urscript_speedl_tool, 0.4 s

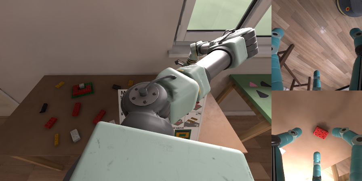R 343 540 592, -1 100 0, 95 1 31, 73, tips 0 -44 147, 38 22 146, -38 22 147. L -157 316 -667, 0 100 0, 21 0 98, 142, tips 0 82 147, 71 -41 147, -71 -41 147. Base. Head -78 47. Camera 1401, 0 73 68, 100 0 0

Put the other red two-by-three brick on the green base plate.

speedl(in_tool([-0.018, 0.041, 0.070, 0.00, 0.00, -0.02]), a=5) # right
rq_move(125) # right
set_thumb([0.000, 0.000, 0.000]) # right
set_index([0.000, 0.000, 0.000]) # right
set_middle([0.000, 0.000, 0.000]) # right
speedl(in_tool([-0.001, 0.001, 0.000, 0.00, 0.00, 0.00]), a=5) # left
rq_move(0) # left
set_thumb([0.000, 0.000, 0.000]) # left
set_index([0.000, 0.000, 0.000]) # left
set_middle([0.000, 0.000, 0.000]) # left
set_base([0.000, 0.000, 0.000])
set_head([0.00, 0.00])
